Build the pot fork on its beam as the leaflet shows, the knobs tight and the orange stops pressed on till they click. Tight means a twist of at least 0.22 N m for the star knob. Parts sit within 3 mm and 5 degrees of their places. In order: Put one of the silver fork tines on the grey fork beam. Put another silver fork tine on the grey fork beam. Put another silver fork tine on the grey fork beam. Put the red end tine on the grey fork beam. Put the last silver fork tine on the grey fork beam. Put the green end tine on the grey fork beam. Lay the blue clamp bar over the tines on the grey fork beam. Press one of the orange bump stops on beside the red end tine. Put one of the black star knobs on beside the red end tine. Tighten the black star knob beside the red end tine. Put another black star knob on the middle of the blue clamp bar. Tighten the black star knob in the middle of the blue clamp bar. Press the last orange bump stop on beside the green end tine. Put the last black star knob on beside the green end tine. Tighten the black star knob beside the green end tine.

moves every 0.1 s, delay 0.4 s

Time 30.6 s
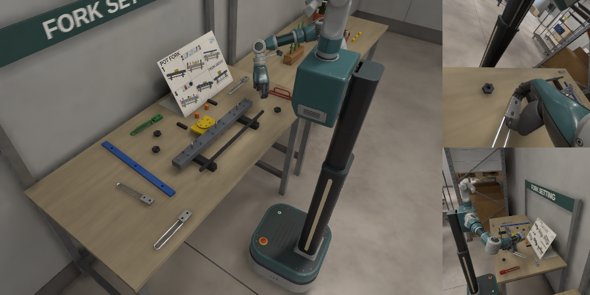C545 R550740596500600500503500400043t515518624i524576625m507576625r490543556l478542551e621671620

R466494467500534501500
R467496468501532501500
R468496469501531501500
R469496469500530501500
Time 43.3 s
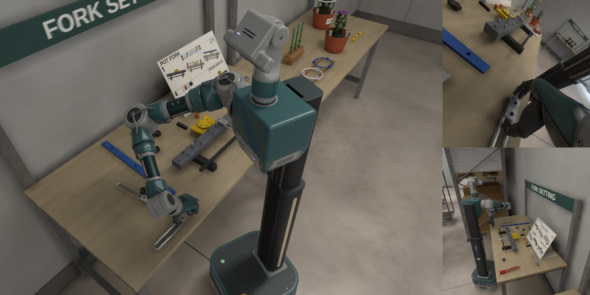C545 R462761427500600500560500580065t515507624i524587625m507587625r490540566l479539559e427686476

Rt500506500i500495500m500495500
Rt500505500i500495500m500495500
Rt500504500i500495500m500495500
Rt500504500i500495500m500495500
Rt500504500i500495500m500495500
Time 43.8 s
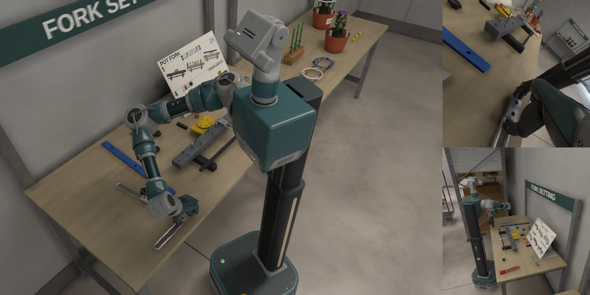C545 R462762427500600500560500580057t515511624i524583625m507583625r490540566l479539559e427686476

Rt501507499m500496499
Rt502526495i499489498m499489497r500500498l500500498
Rt504541486i498481495m499481493r500500497l501500497
Rt504545484i498478494m499479492
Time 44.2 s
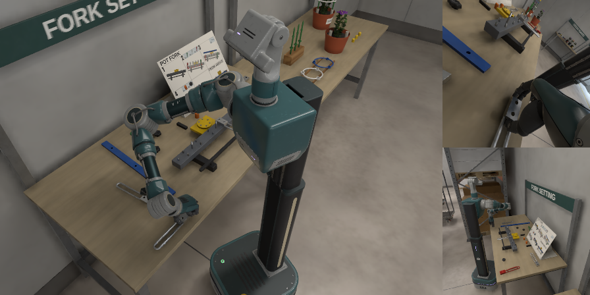C545 R462762427500600500560500580048t515515624i524578626m507578626r490540566l479539559e427686476

Rt505546483i498475494m499476492r500500497l501501497
Rr500500497
Rl500500498
Rt504546482r500500497l500500498
hold
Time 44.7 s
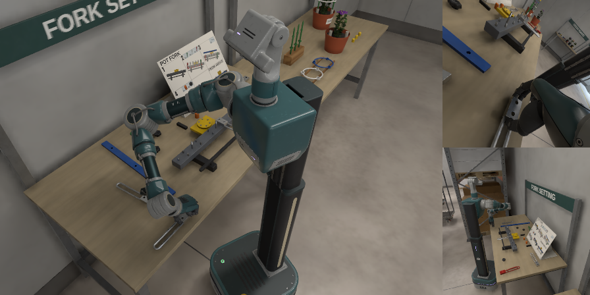C545 R462762427500600500560500580044t515518624i524576625m506576625r490540563l479539557e427686476

Rr500501497l500501498
R501495499
R501486499
R501472499t505546482r499501499l500501499
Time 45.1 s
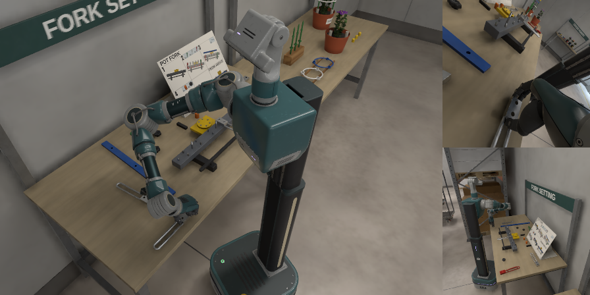C545 R462762427500600500560500580043t515517624i524576626m506576625r491540560l479540554e427686476

R502458500e493478503
R502448500e492472503
R502443499r500501499l500501499e493472503
R502449499e495477502
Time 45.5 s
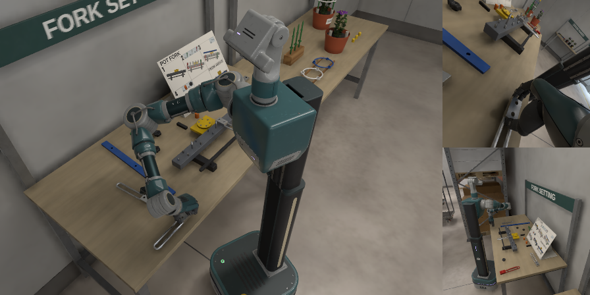C545 R462759427500600500560500580043t514517624i524576626m506576625r491541557l479541552e427685477

R502462500e496480502
R501477500e498488501
R501490499
hold
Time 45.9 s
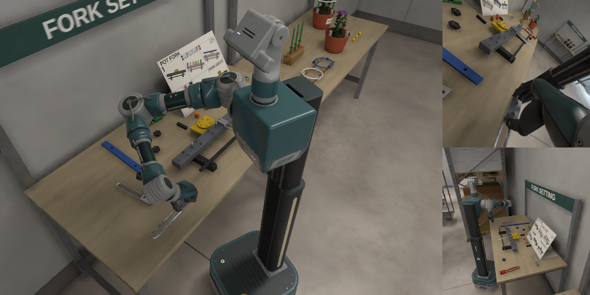C545 R462739427500600500560500580043t515517624i524575626m506576625r490542557l478542551e424675478

hold
hold
B499500499
B495498494
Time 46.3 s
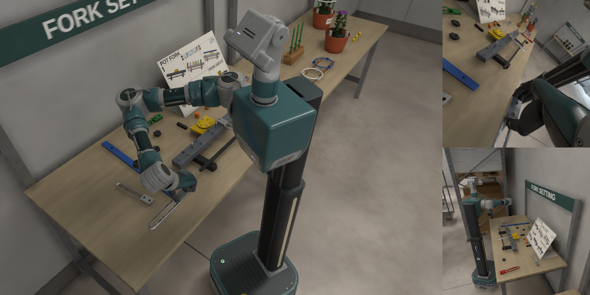C545 R462728427500600500560500580043t515517624i524575626m506576625r490542556l478542551e423669479

B486495485
R502499501500500501500 B476491473
B466488462
B457485452
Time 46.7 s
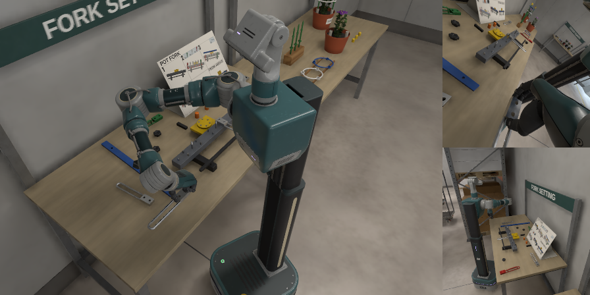C545 R462728427500600500560500580043t515517624i524575626m506576625r490542556l478542551e423669479

B449483444
B443482438
R502499499 B438481433
B435480429
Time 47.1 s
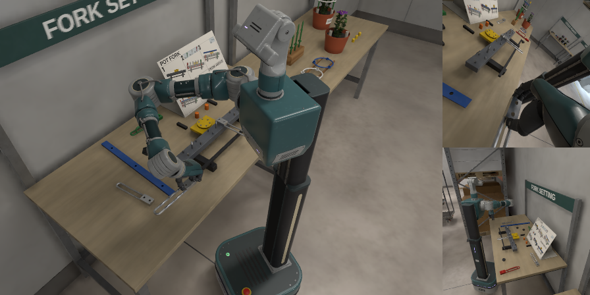C545 R469728443500600500567500574043t515517624i524575626m506576625r490542556l478542551e432669494

B434480426
B434480426
B436481429
B439481433
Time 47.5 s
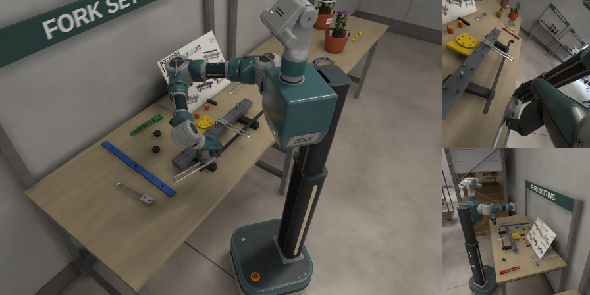C545 R488728474500600500580500560043t515517624i524575626m506576625r490542556l478542551e459669529

B444483438
B450484445
B458486454
B467489463
